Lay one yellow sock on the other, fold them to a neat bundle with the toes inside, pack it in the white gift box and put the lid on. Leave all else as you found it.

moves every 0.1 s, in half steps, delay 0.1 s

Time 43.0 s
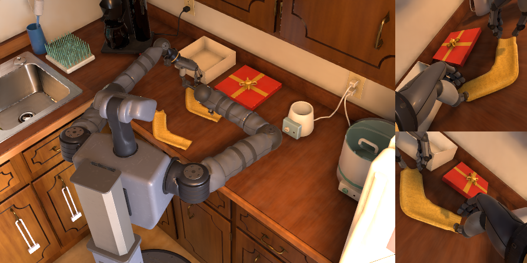C545 R504832617494599511563495578025t515527625i521567625m504567625r488568622l473570609e544792535 L478832662506599488401505491025t515473624i521433625m504433626r488432622l473431609e396801609

hold
R496516499 L495516494
R494530498 L495530494
R496536499 L495536494
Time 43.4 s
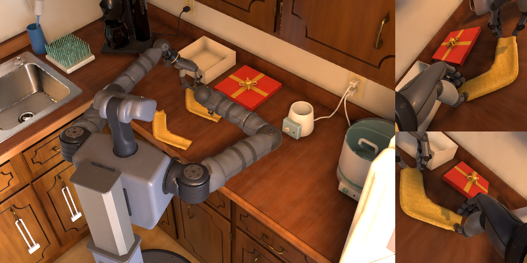C545 R504834617494599511563495578025t515527625i521567625m504567625r488568622l473570609e544792535 L478834662506599488401504491025t515473624i521433625m504433626r488432622l473431609e396802609

R497534501 L496532492
R496526499 L494526491
R496518499 L495516494
L495512494
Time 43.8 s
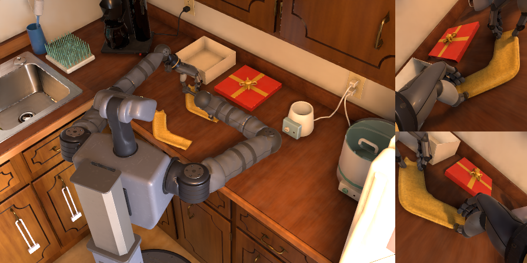C545 R504839617494599511563495578025t515527625i521567625m504567625r488568622l473570609e544796535 L478839662506599488401505491025t515473624i521433625m504433626r488432622l473431609e396805608

hold
R497512501
hold
Rt500503500i500496500m500496500r500495500l500496500 Lt500497500i500504500m500505500r500504500l500504500
Rt500504500m500495500l500495500 Lt500496500i500505500r500505500l500505500
Rt500504500i500495500m500495500r500494500l500495500 Lt500496500i500505500m500506500r500505500l500505500
